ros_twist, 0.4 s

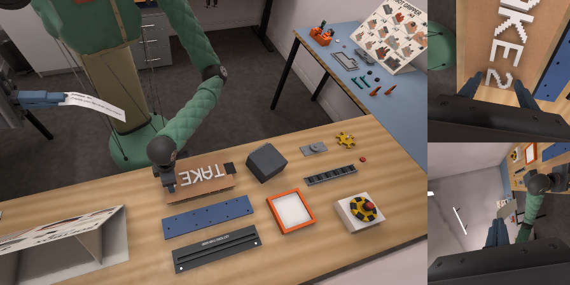R 665 -262 486, 34 92 -20, -7 -19 -98, 0. L 755 -113 57, 0 0 -100, 93 -36 0, 70. Camera 1112 -220 823, -43 37 -83, 61 79 4

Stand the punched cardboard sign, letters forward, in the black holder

right_twist: {linear: {x: 0.000, y: 0.001, z: 0.000}, angular: {x: 0.00, y: 0.00, z: 0.00}}
right_gripper: {position: 0.000}
left_twist: {linear: {x: 0.056, y: 0.151, z: 0.060}, angular: {x: 0.02, y: 0.00, z: 0.00}}
left_gripper: {position: 0.075}
